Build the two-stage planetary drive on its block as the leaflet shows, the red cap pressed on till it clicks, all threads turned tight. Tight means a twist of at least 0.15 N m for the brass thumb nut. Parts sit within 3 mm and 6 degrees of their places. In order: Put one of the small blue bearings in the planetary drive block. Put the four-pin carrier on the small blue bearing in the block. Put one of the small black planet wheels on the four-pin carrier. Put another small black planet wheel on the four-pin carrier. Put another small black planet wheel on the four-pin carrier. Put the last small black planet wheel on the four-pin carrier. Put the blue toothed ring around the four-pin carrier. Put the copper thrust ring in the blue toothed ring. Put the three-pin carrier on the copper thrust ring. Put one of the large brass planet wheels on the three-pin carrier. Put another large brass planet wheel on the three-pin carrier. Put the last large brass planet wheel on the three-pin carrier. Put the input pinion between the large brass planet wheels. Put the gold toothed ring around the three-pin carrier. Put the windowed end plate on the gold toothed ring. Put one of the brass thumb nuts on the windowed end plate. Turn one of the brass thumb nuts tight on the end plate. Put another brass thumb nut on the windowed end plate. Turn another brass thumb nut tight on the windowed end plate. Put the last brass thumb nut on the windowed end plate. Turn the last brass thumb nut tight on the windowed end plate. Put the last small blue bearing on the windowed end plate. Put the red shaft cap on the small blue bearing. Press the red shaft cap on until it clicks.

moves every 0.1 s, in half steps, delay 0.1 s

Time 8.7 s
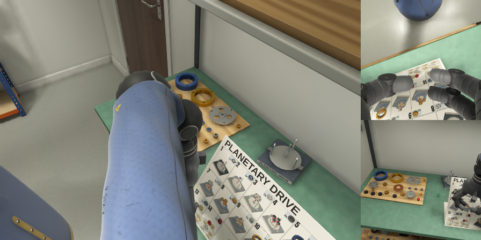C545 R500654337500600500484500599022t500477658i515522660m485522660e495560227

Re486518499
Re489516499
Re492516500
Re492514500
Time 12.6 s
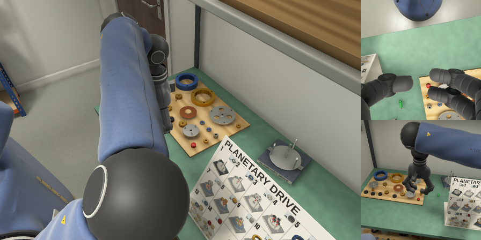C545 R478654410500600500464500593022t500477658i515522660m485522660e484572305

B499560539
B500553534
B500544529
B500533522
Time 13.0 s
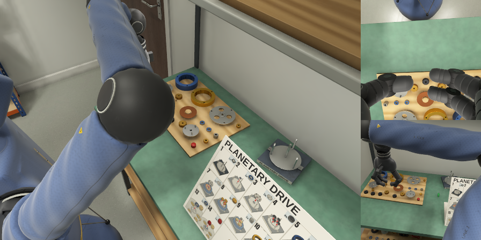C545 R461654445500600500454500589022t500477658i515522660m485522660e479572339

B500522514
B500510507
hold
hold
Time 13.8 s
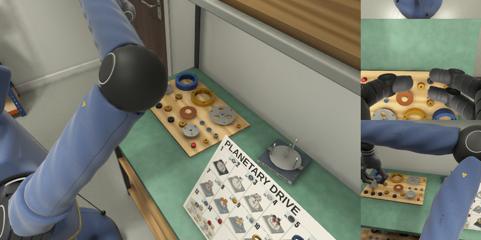C545 R455654456500600500451500587022t500477658i515522660m485522660e477572348

hold
E494497
E473487
E441473
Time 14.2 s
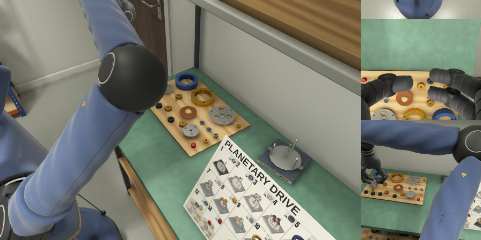C545 R455654455500600500451500587022t500477658i515522660m485522660e477572348

E406457
E379444
E366438
E369439
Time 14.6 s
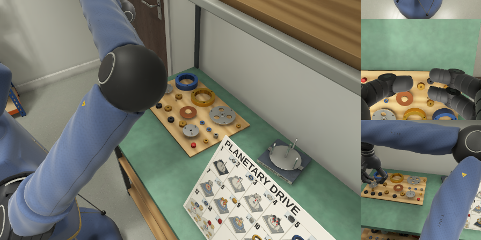C545 R455654455500600500451500587022t500477658i515522660m485522660e477572348

E387447
E419462
hold
hold
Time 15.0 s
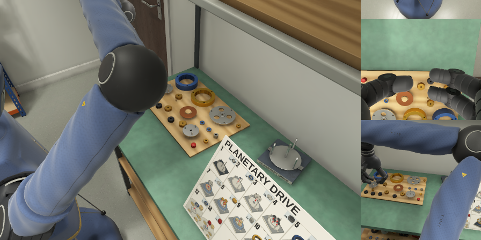C545 R455654455500600500451500587022t500477658i515522660m485522660e477572348

hold
hold
hold
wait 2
R508506500500502500500e494496492
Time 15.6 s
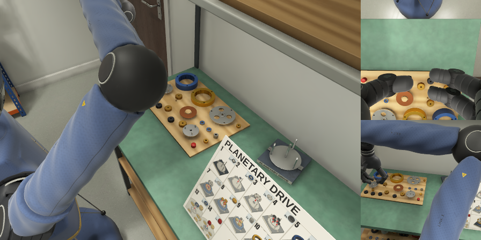C545 R455654455500600500451500587022t500477658i515522660m485522660e477572348

R525516499500506500500e486488483
R547530496500512500500e478480475
R566542495500518500500e479480473
R577550494500520500500e502498480
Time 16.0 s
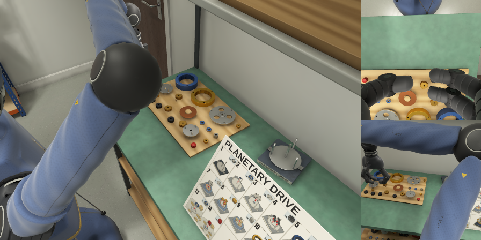C545 R462659455500600499456500590022t500477658i515522660m485522660e473568344

R581552493501520498500e529522488
R581554493502520499500e544534493
R580554493501520498500
R579552495501520498500
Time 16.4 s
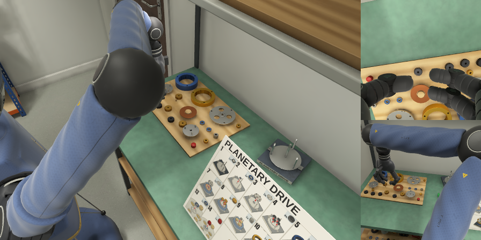C545 R479671454499600500470500595022t500477658i515522660m485522660e480573342

R579552495501520498500
R581552495501520498500e539538501
R579552495501520498500e535534502
R579552495501520498500e536536505
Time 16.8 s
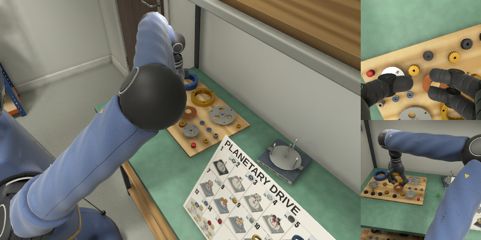C545 R497682453499600500484500599022t500477658i515522660m485522660e488581343

R580552493501520498500e537538503
R579550495501520498500
R573546495501518498500
R556536496501514498500
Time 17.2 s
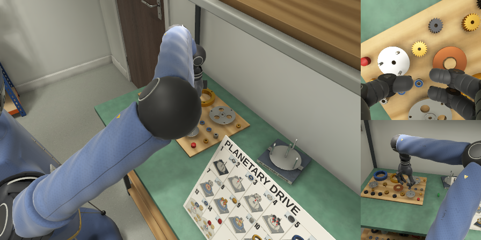C545 R514694451499600500499500600022t500477658i515522660m485522660e495589344

R534522498499510498500
R513508500
hold
R498498499501500498500
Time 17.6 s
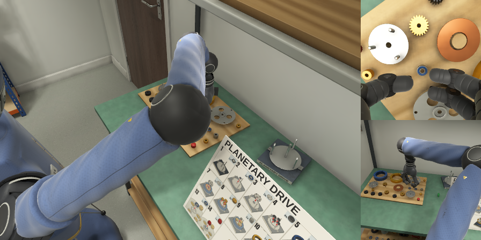C545 R521698451499600499504501600022t500477658i515522660m485522660e497591345

hold
R498500501
R495510503500496500500
R493526504500492500500
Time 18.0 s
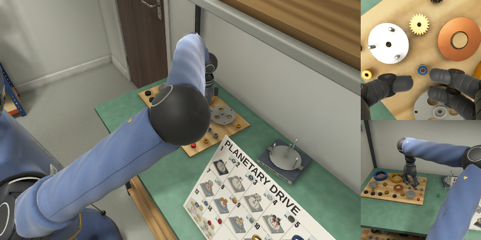C545 R521699451500600500504500600022t500477658i515522660m485522660e498592344

R493542502e515520505
R495548503500496500500e517522505
R498538501
R498524501
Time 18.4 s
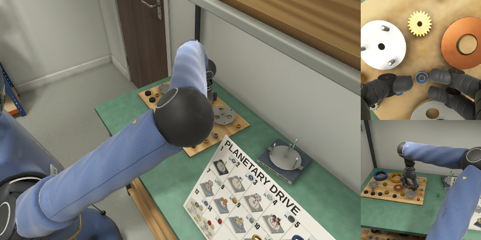C545 R520708451500600500500500600022t500477658i515522660m485522660e500595346

R498510499
hold
Rt500500501
hold
Rt500504501i500497501m500497501
R496500499i500496501m500496501
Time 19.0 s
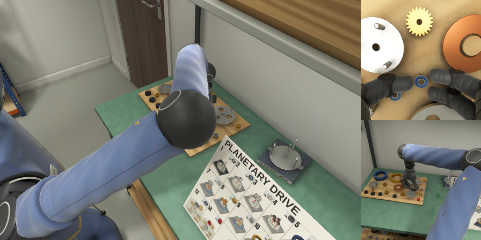C545 R520709451500600500500500600022t500477658i515521659m485521659e501596345

R494494498
R494494498t500504500i500495500m500495500
Ri500495500m500495500
Rt500503500i500495500m500495500
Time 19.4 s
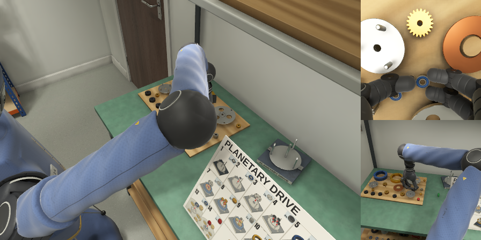C545 R520708451500600500500500600012t500482659i515517660m485517660e501595345

Rt500499500i500500499m500500499
Rt500501499i500499499m500499499
Rt500503497i500498498m500498498
Rt500505497i500497498m500497498
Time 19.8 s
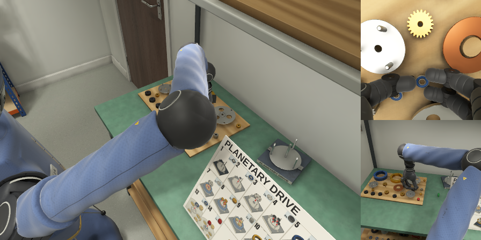C545 R520708451500600500500500600011t500482659i515515660m485516660e501595345

hold
Ri500495498m500495498
hold
hold
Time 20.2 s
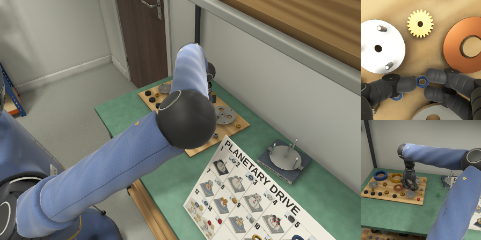C545 R520708451500600500500500600010t500483658i515515660m485515660e501595345

hold
hold
R498498501
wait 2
R498496501
R498492501
R498488501
R498486501
R498488501
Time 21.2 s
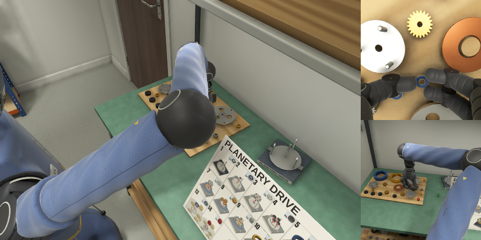C545 R520707451500600500500500600010t500483658i515515660m485515660e500595345

hold
hold
hold
R498482499
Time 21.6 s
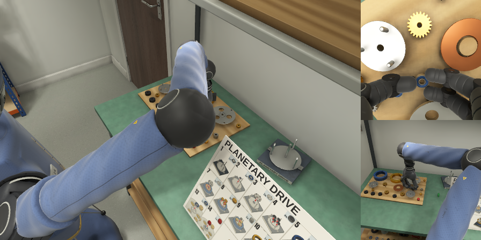C545 R520706451500600500500500600010t500483658i515515660m485515660e500594345

R501468498501502498500
R514460488501506498500e489486488
R532464476500510500500e493490483
R547472468500514500500e500498479
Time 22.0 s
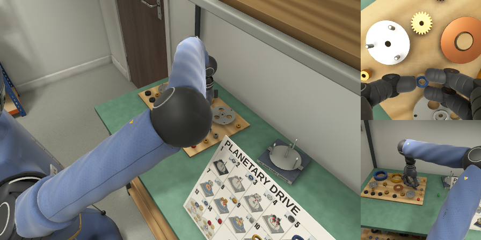C545 R523699449500600500504500600010t500483658i515515660m485515660e498592342

R553480464500516500500e504504478
R555482462500518500500e504504478
R553482462498518499500
R555480462498518499500
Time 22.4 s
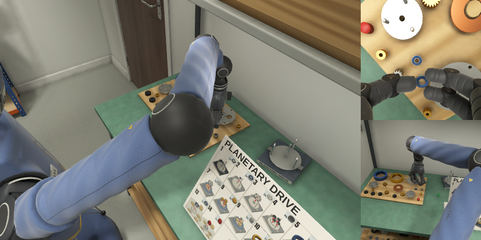C545 R535696441499600500517500599010t500483658i515515660m485515660e498592337

R555482462498518499500
R556484461501518498500
R553484462501516498500e503506484
R554482460499516498500e500502492
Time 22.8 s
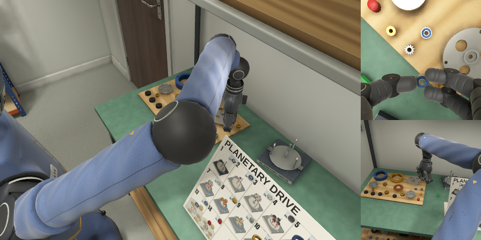C545 R547693433499600501529500596010t500483658i515515660m485515660e499593333

R553480462498518499500e504504495
R555482462498518499500e506506495
R556484461499518498500e505508497
R555482462499518498500t500504499m500495497e505508497
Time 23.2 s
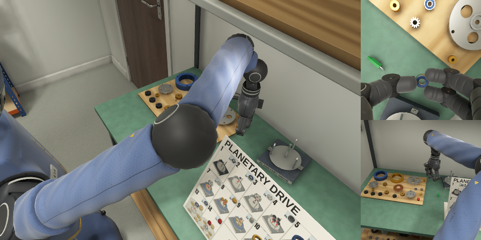C545 R559690424500600500541500591010t500483658i515515660m485515660e499593331

R553480462500518500500e506508500
R553482462500518500500e502502507
R553484462499518498500e493490517
R555480462499516498500e494492519
